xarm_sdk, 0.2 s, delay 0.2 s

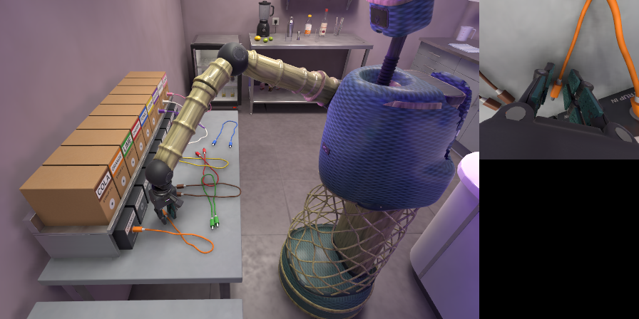R 847 101 873, 7 -10 -99, 84 55 0, 28. Base. Camera 675 780 1637, -12 -78 -61, -99 15 1
arm.set_servo_cartesian([846.6, 100.6, 872.8, -180.0, 7.2, 123.2])
arm.set_gripper_position(213)
base.move(0.0, 0.0, 0.0)

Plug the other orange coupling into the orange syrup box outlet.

arm.set_servo_cartesian([846.3, 100.9, 870.1, -180.1, 7.2, 123.2])
arm.set_gripper_position(0)
